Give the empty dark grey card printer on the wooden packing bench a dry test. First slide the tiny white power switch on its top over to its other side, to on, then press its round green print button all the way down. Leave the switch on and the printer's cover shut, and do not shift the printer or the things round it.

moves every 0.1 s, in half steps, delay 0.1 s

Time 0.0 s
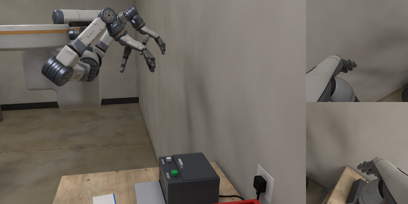C516 R484540503500600500599500513096t515488623i521606624m504606625r487607622l472604602e418535470 L500533593500600500401500486096t515512623i521394624m504394625r487393622l472396602e449494652

hold
Rt507504501i500503499m500501500
Rt537526501i501509496m500509499r500504499
Rt558557487i503525486m500522495r499513495l497504497
Rt549581467i505530479m500539483r497528485l494509493
Rt509587453i504527478m500535479r496531480l490516486
Rt485560464r496521484l491516485
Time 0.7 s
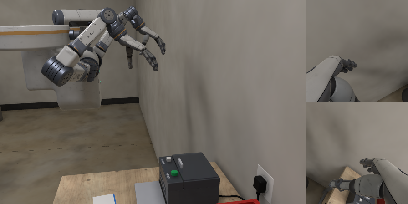C516 R484540503500600500599500513073t574541612i524627613m504631619r486622616l469607601e418535470 L500533593500600500401500486096t515512623i521394624m504394625r487393622l472396602e449494652

Rt480531482i501505495m501508492l495508492
Rt488510495i501502497m501501500l498502497
Rt496496507i502494505m500475517r501488510l499499501
Rt491489513i502484512m500417518r504440521l502475513
Rt484483515i503482513m501393477r507402493l511434505
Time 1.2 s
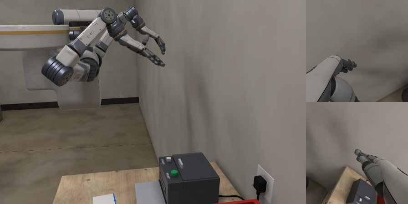C516 R484540503500600500599500513025t558601578i527636605m504646610r483640603l462617592e418535470 L500533593500600500401500486096t515512623i521394624m504394625r487393622l472396602e449494652

Rt477485511i502481510m501422442r506415450l516423471
Rt482490506i501489504m501471446r505458440l511451451
Rt492495501i500494501l507486463
Rt498496500i500499499m500501493r500501489l502501485
Rr500501497l501501495
